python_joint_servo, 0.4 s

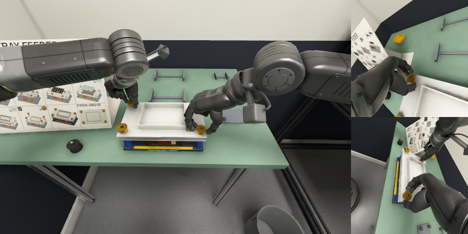R joints 122 46 -98 118 103 -53 5, 442 -68 104, 0 -1 -100, 40 92 -1, 29, tips 15 25 124, 24 70 125, 7 68 126, -10 40 66, -21 39 59. L joints 119 31 -97 102 70 -102 109, 558 157 102, 1 -1 -100, -74 -68 0, 29, tips 15 -25 124, 24 -69 125, 7 -68 125, -10 -40 65, -21 -39 59. Torso joints 163. Base. Head 1 35. Camera 179 1 422, 69 1 -72, 1 -100 0
right.servo_j([2.137, 0.807, -1.712, 2.052, 1.800, -0.931, 0.081])
right.gripper.move(0.029)
right.move_thumb(0.015, 0.025, 0.124)
right.move_index(0.024, 0.070, 0.125)
right.move_middle(0.007, 0.068, 0.126)
right.move_ring(-0.010, 0.040, 0.066)
right.move_little(-0.021, 0.039, 0.059)
left.servo_j([2.070, 0.543, -1.687, 1.772, 1.222, -1.784, 1.894])
left.gripper.move(0.029)
left.move_thumb(0.015, -0.025, 0.124)
left.move_index(0.024, -0.069, 0.125)
left.move_middle(0.007, -0.068, 0.125)
left.move_ring(-0.010, -0.040, 0.065)
left.move_little(-0.021, -0.039, 0.059)
torso.move(0.163)
base.move(0.000, 0.000, 0.000)
head.move(0.013, 0.609)

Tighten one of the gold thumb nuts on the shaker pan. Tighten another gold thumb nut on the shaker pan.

right.servo_j([1.917, 0.777, -1.470, 1.918, 1.976, -1.123, -0.387])
right.gripper.move(0.025)
right.move_index(0.024, 0.065, 0.125)
right.move_middle(0.007, 0.065, 0.125)
left.servo_j([2.159, 0.417, -1.827, 1.629, 1.404, -1.862, 2.189])
left.gripper.move(0.020)
left.move_thumb(0.016, -0.031, 0.123)
left.move_index(0.023, -0.064, 0.125)
left.move_middle(0.007, -0.064, 0.125)
left.move_ring(-0.010, -0.040, 0.066)
